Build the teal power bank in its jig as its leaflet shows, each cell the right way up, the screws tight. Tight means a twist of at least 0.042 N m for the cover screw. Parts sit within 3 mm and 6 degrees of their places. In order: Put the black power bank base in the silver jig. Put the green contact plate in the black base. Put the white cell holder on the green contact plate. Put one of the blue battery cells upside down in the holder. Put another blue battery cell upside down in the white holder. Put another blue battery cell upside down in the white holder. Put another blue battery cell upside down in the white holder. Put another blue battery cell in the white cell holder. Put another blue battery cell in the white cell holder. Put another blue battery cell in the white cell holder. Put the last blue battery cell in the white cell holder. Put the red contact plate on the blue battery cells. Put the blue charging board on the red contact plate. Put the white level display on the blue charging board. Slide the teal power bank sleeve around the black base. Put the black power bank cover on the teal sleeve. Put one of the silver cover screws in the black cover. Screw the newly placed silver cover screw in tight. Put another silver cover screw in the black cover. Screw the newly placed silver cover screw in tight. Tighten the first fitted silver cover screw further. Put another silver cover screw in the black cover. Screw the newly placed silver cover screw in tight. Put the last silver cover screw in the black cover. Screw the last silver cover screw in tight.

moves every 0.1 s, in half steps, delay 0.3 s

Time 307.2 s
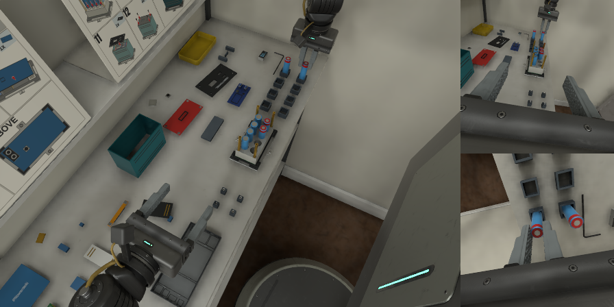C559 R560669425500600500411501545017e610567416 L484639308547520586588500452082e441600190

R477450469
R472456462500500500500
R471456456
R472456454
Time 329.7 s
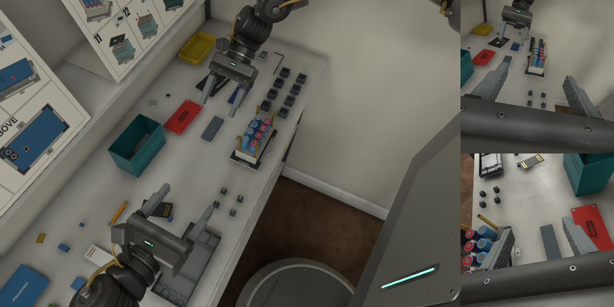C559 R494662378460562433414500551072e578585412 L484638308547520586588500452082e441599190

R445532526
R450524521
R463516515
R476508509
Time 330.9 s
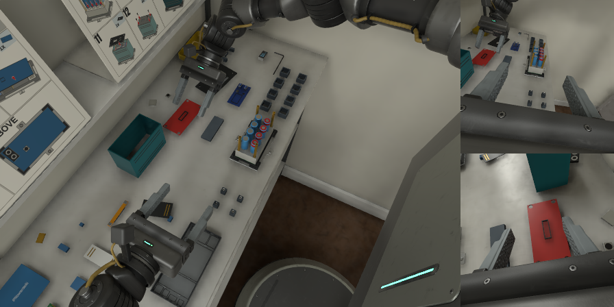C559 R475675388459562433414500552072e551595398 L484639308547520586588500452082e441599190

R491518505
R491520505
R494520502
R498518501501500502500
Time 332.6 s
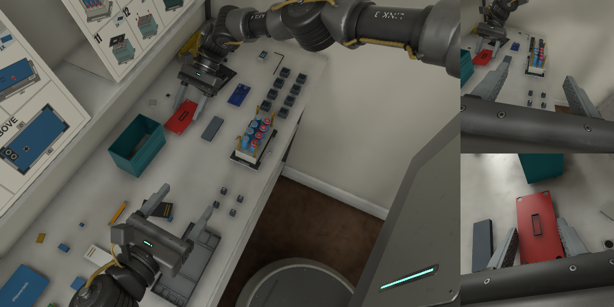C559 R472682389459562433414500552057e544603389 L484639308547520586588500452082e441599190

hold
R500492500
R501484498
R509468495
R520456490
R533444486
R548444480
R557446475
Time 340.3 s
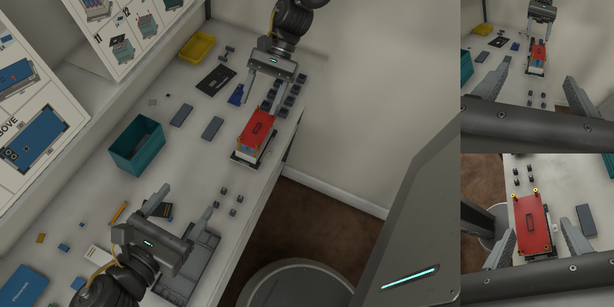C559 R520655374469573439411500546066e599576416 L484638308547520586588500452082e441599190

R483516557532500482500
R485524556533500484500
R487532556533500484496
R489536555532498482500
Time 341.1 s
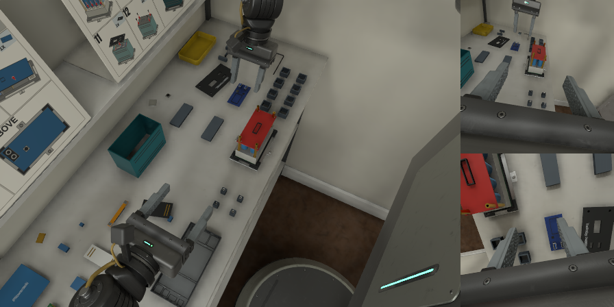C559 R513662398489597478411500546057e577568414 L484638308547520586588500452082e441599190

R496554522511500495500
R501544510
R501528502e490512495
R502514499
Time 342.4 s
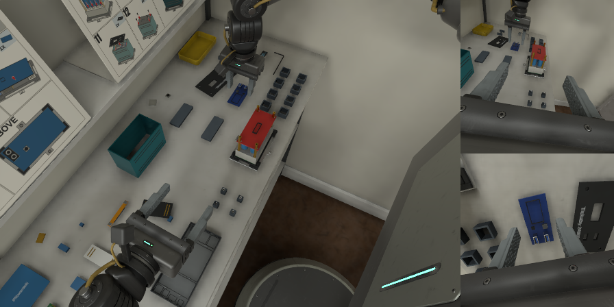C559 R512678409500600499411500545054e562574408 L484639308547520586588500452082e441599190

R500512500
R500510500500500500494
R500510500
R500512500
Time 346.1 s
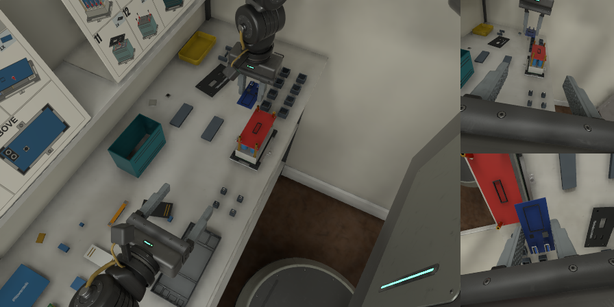C559 R517654381500600501411500545039e564560410 L484639308547520586588500452082e441599190

R508530456
R504536472
R502532487
R499522496
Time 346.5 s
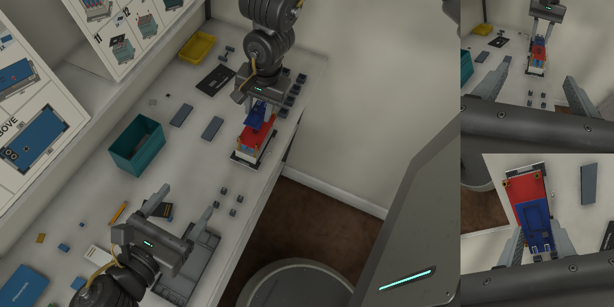C559 R520656367500600500411500545039e559562407 L484638307547520586588500452082e441600190

R500512500
hold
hold
hold
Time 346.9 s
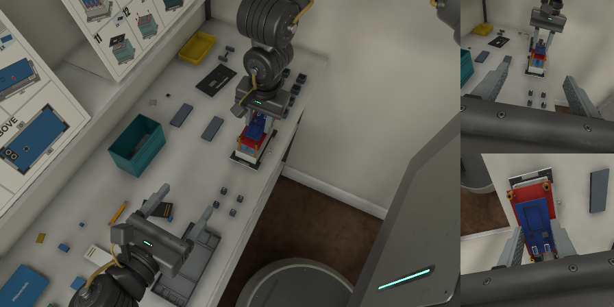C559 R521662365500600500411500545039e556567406 L484639308547520586588500452082e441600190

R498500499
R498502499
hold
R500502500
hold
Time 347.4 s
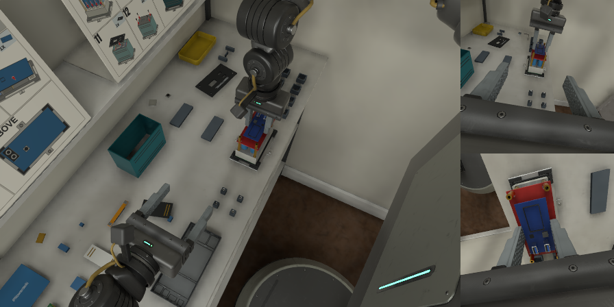C559 R520663365500600500411500545039e556568406 L484639308547520586588500452082e441600190

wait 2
R501500502
R501502502
R501502502
R501502502
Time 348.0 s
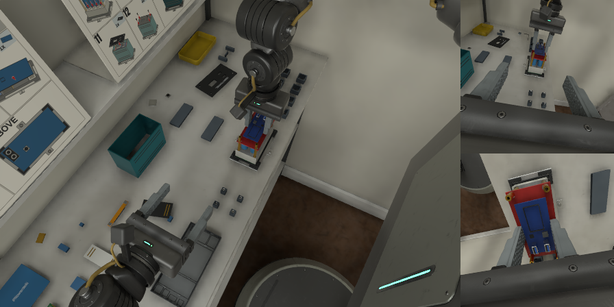C559 R520663365500600500411500545039e556568406 L484639308547520586588500452082e441600190

hold
hold
hold
hold
hold
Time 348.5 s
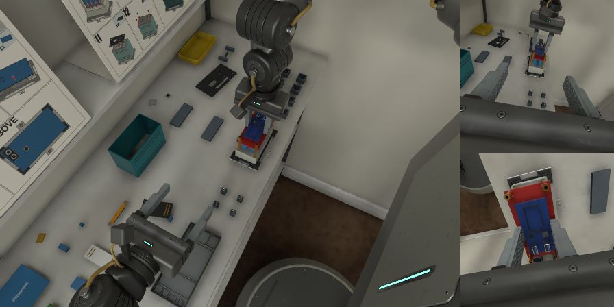C559 R520664365500600500411500545039e556568406 L484638308547520586588500452082e441600190

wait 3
R500502500
hold
hold
R499504498
hold
R500504500
hold
R502502499
R502502499
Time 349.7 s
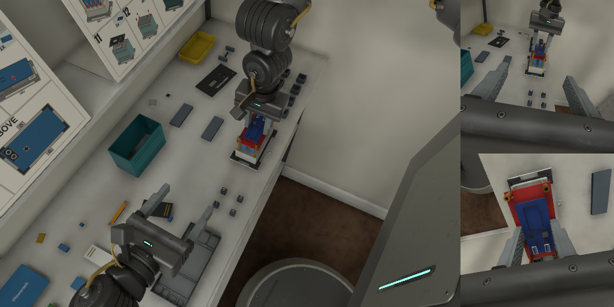C559 R520664365500600500411500545039e556569406 L484639308547520586588500452082e441600190

R502504499
hold
R500500500
hold
hold
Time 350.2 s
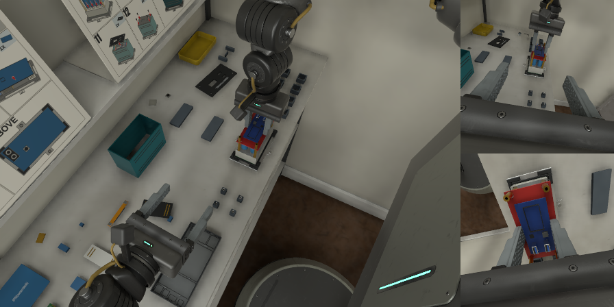C559 R520664365500600500411500545039e556569406 L484638307547520586588500452082e441600190

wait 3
R500500500500500500514
R500500500500500500509
hold
hold
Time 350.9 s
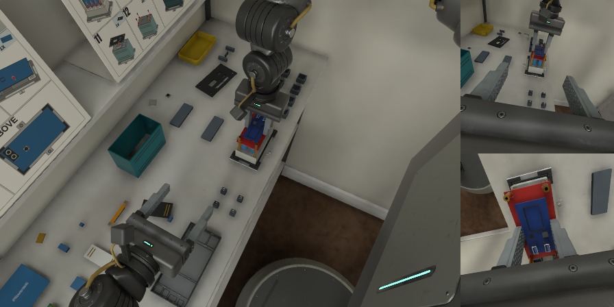C559 R520664365500600500411500545039e556569406 L484638308547520586588500452082e441600190

R502500499
hold
hold
hold
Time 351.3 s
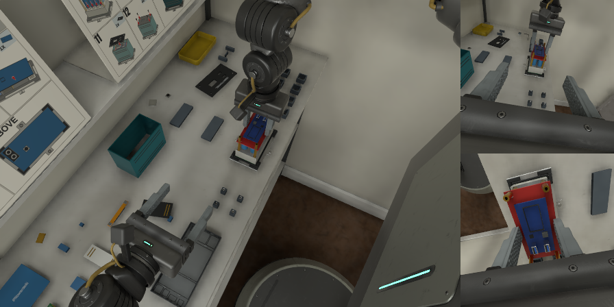C559 R520664365500600500411500545048e556569406 L484638308547520586588500452082e441600190

R501490502
R501478504
R502466514
R502462529500500500497
R505470555500500500507
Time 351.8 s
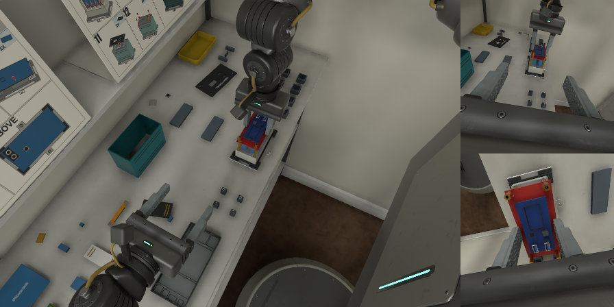C559 R521663365500600500411500545048e556569406 L484639308547520586588500452082e441600190

R508480577500500500505
R510492591
R508502593500500500506
R509504595
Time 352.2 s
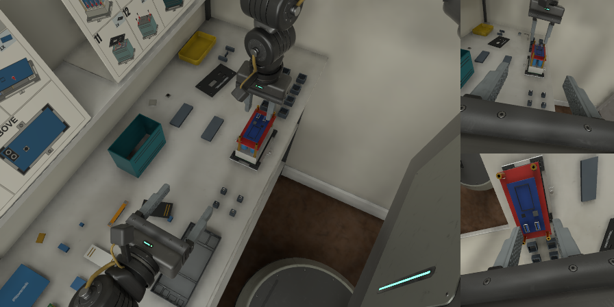C559 R521657373500600500411500545045e561564409 L484638307547520586588500452082e441600190

R509502597500500500497
R509502597e536494508
R510504599
R512508599
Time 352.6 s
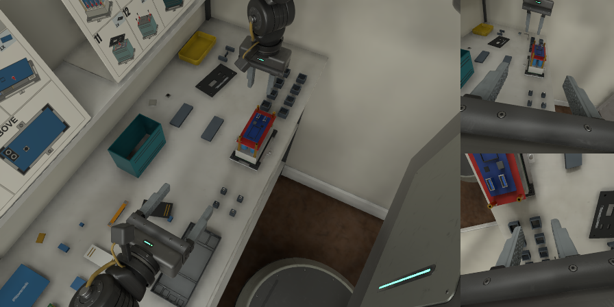C559 R523657393500600500411500545038e573563413 L484639308547520586588500452082e441600190

R512512599502502499497
R514522594506502498507
R516528593508504498500
R517534589509504495500
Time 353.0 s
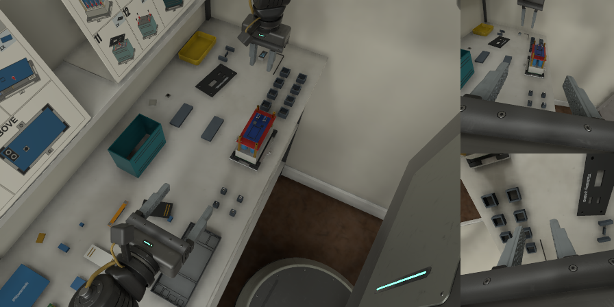C559 R525658414500600499411501545035e580562414 L484638308547520586588500452082e441600190

R515538587509504495500
R514542585510504497500
R515546581510504497503
R514550563
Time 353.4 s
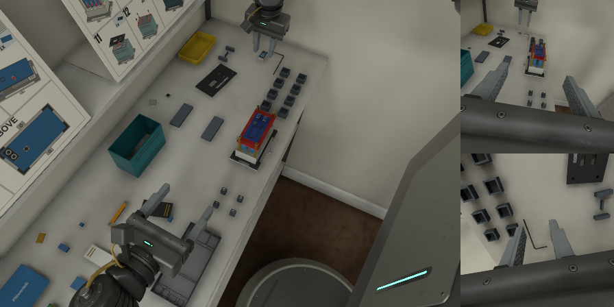C559 R529664433503600504412501548035e579566414 L484638308547520586588500452082e441600190

R509550539504500499494
R503542518504500499500
R499530504
R498516501
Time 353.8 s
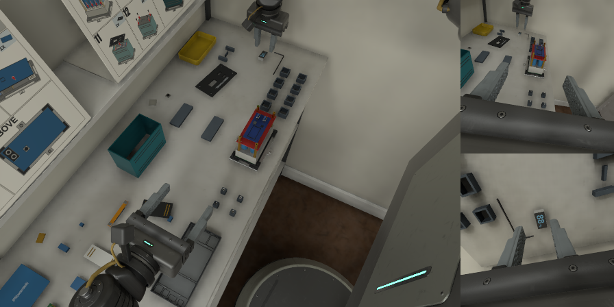C559 R532674448505600508413500550038e573573413 L484639308547520586588500452082e441600190

R499506498500500500500
hold
hold
hold
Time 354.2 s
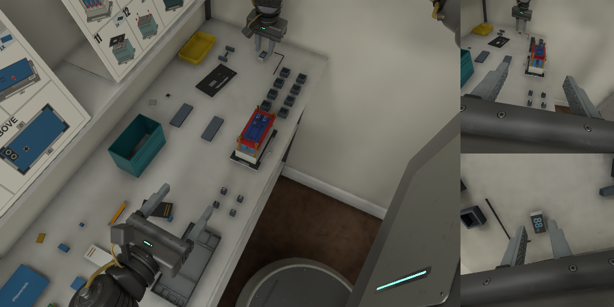C559 R532679450505599509413500549032e570578411 L484639308547520586588500452082e441600190

hold
R500500500
R499502502500500500503
R499508502
R501510502500502500500
R502514501500502500497
R501514502500502500493
R501514502
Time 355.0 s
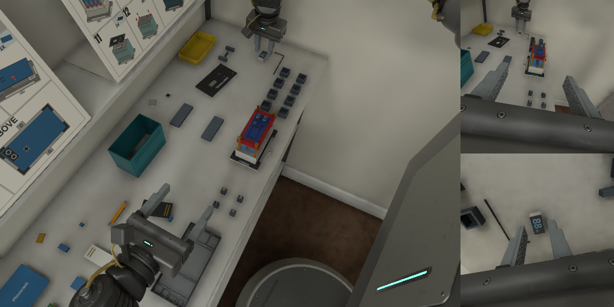C559 R531680450505599509413500549033e570578411 L484638308547520586588500452082e441600190

R499512502
R500510500
R500506500
hold
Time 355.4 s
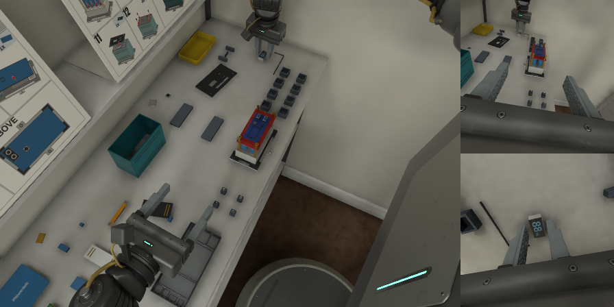C559 R532682450505599509414500551028e568581410 L484638308547520586588500452082e441600190

hold
hold
R500500500500500500481
hold
hold
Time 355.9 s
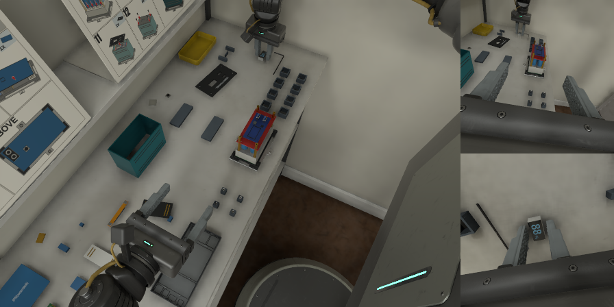C559 R532684450505599509414500551028e568582410 L484638308547520586588500452082e441600190

hold
hold
hold
R499488498
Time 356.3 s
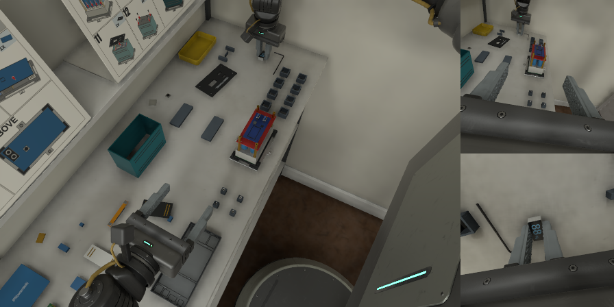C559 R532684450505599509414500551017e568582410 L484639308547520586588500452082e441600190

R501476496
R499460490
R496448480
R493442460
R489444441
R489452426
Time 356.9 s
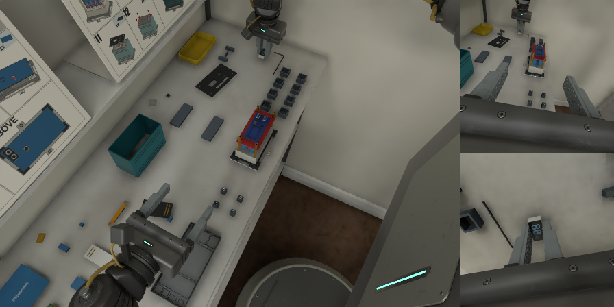C559 R531680449505599509414500550017e570578411 L484639308547520586588500452082e441600190

R487456420
R486456415
R486456415
R485458413
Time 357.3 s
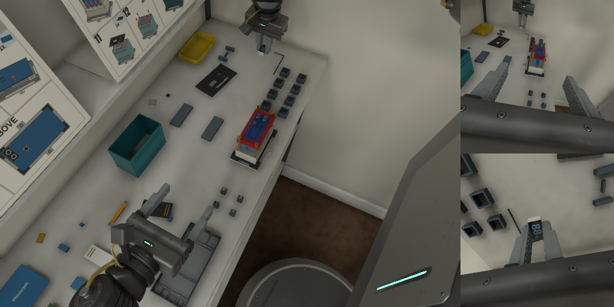C559 R530668438505599509414500551017e576569414 L484638308547520586588500452082e441600190

R486462415
R484470415e475470493
R483476413e465464487
R485484411499498498500
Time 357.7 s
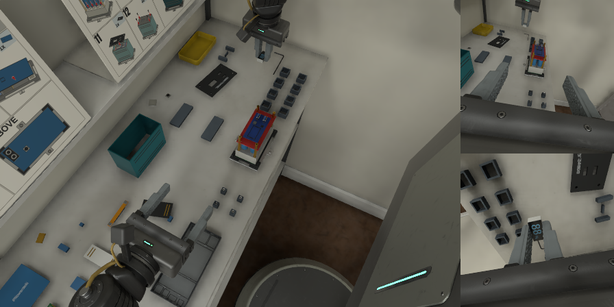C559 R527659421505599509414499551017e578564414 L484639308547520586588500452082e441600190

R490494409499496498500
R488494408e456484484
R492502407498496501500e445480476
R489502405
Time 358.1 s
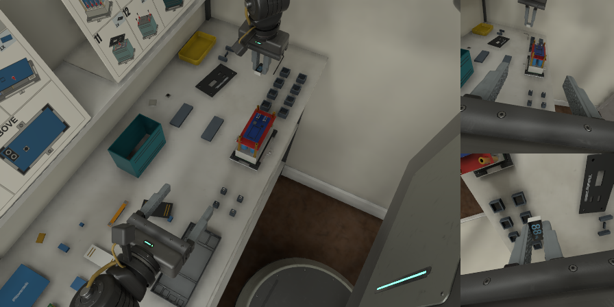C559 R524654403505599510413500550017e571558412 L484639308547520586588500452082e441601190

R485502404500496500500
R482506407
R484514415498496499500
R488524431
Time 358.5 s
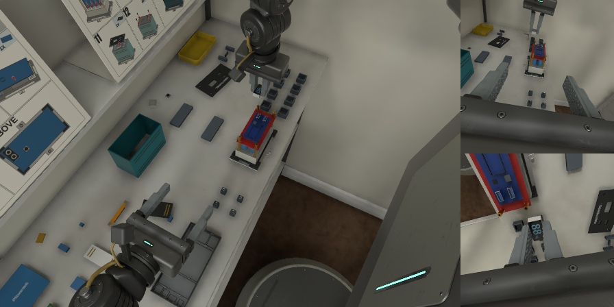C559 R521654383505599509412500548017e561555407 L484638308547520586588500452082e441600190

R493532448
R498532471
R501526487
R501514498501500502500
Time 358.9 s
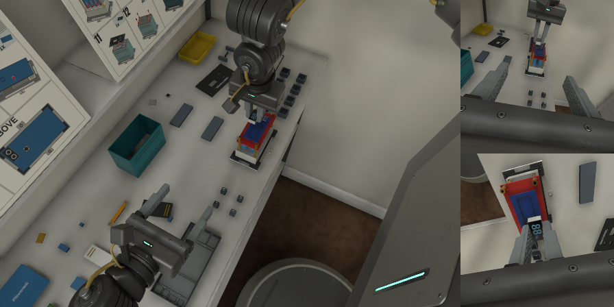C559 R518656366505599509411501546017e548558401 L484639307547520586588500452082e441600190

hold
hold
hold
R502500499
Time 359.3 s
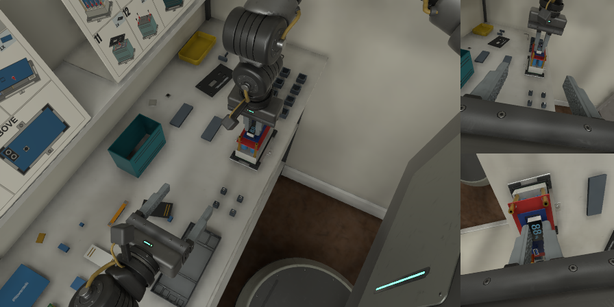C559 R518662362505599509411500546017e544563398 L484639308547520586588500452082e441600190

R504500499
R504498499
R504498499
hold
hold
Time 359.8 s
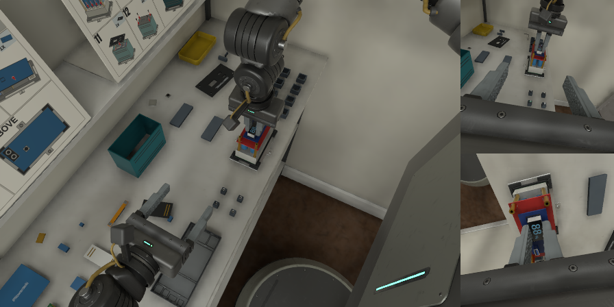C559 R518662361504599509411500546017e544563399 L484639308547520586588500452082e441600190

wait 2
R502500499
R502502499
hold
R502502499
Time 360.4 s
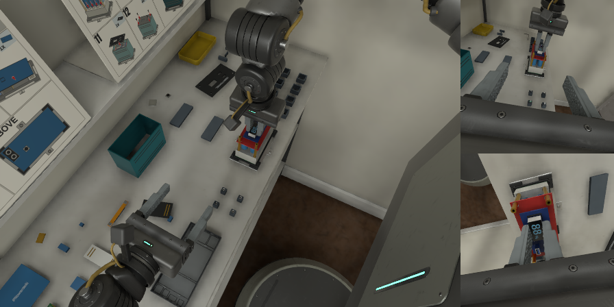C559 R519662361505599509411500546017e544563399 L484639308547520586588500452082e441600190

R502502499e495496497
R500504500 Le500498500
hold
hold
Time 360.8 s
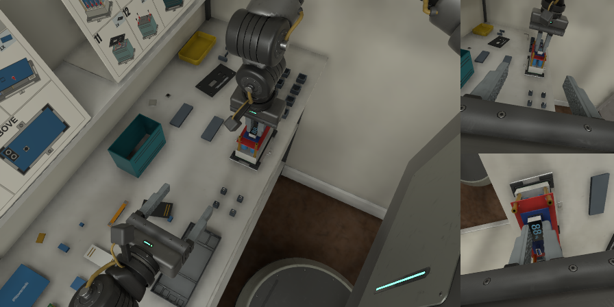C559 R519662361505599509411500546017e544563399 L484639308547520586588500452082e441600190

L498498501
hold
hold
hold
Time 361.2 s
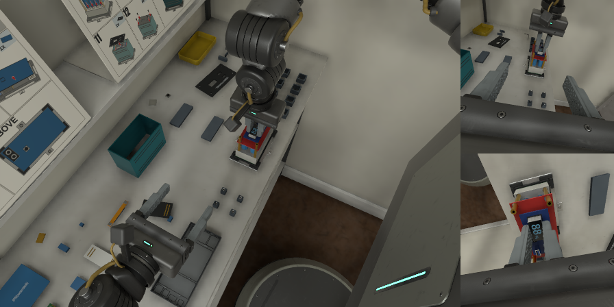C559 R519662361504599509411500546017e544563399 L484638308547520586588500452082e441600190

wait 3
R502502499
hold
R502504499
hold
R502506499
hold
hold
R502508499 L501500502
R502510499
hold
R502512499
hold
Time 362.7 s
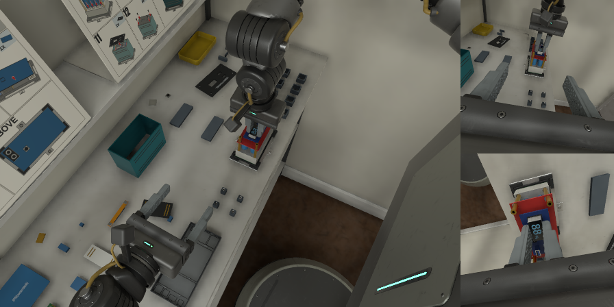C559 R519663361504599509411499546017e544564399 L484639307547520586588500452082e441600190

R500500500
hold
hold
hold
hold
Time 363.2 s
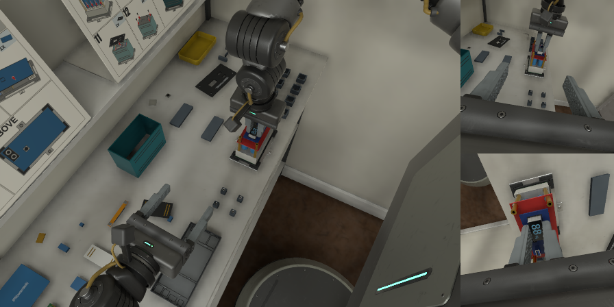C559 R519662361504599509411500546017e544564399 L484639308547520586588500452082e441600190

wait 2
R502500499
R502498499
R500498500
hold
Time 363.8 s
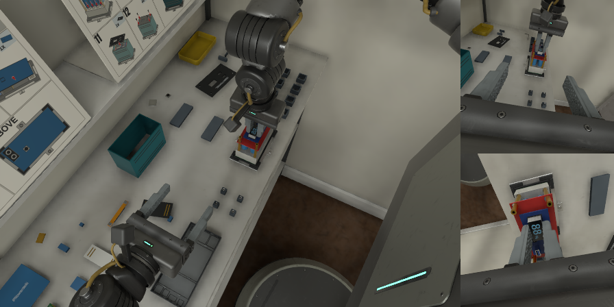C559 R519662361504599509411500546017e544563398 L484639308547520586588500452082e441600190

R499500498
R499502498
hold
R500502500
hold
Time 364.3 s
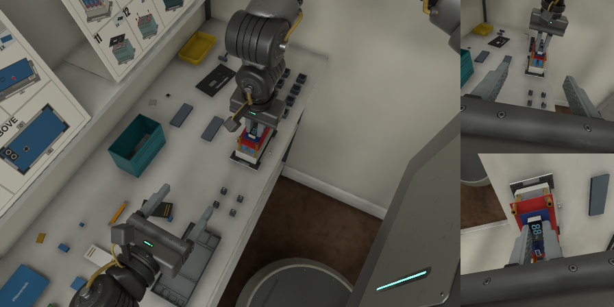C559 R519662361504599509411500546017e544563398 L484639308547520586588500452082e441600190

R500504500
hold
R500506500
R500500500
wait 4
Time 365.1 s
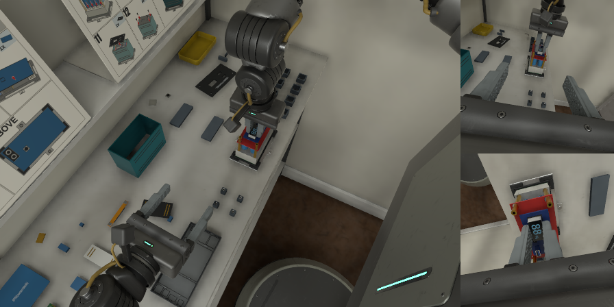C559 R519662361504599509411500546017e544564398 L484639308547520586588500452082e441600190

hold
R500500500500500500515
R500500500500500500507
hold
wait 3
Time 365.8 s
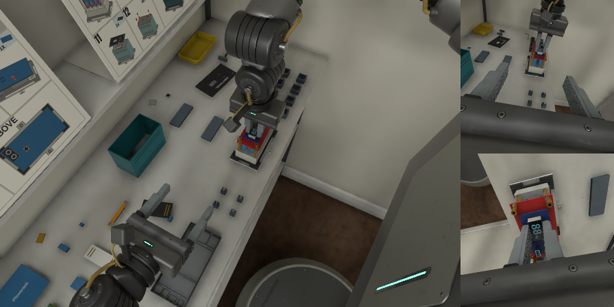C559 R519662361505599509411500546026e544563398 L484639308547520586588500452082e441600190

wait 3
R501498502
R501496502
R500494500
hold
hold
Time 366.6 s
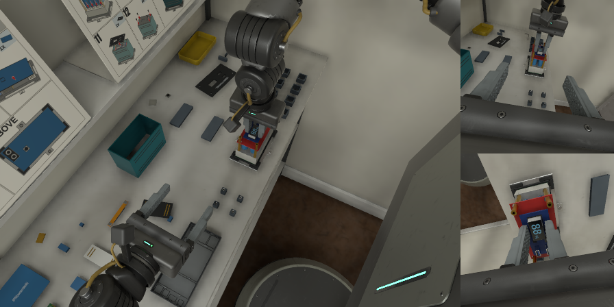C559 R519662361505599509411500546024e544563398 L484639308547520586588500452082e441600190

hold
R500500500500500500485
hold
hold
hold
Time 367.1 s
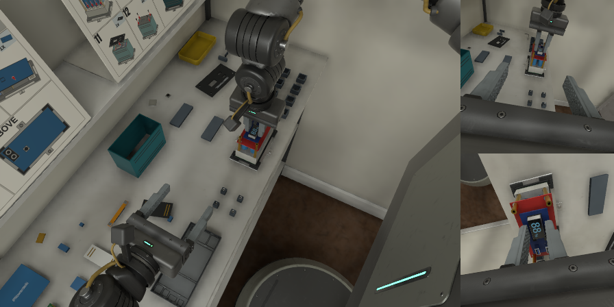C559 R519662361505599509411500546024e544563398 L484639308547520586588500452082e441600190

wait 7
R500502500
hold
R501504502
hold
R501506502
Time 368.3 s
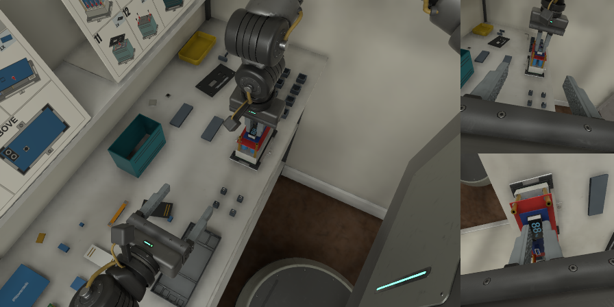C559 R519662361505599509411500546017e544563398 L484639308547520586588500452082e441600190

hold
R500508500
hold
R501500502
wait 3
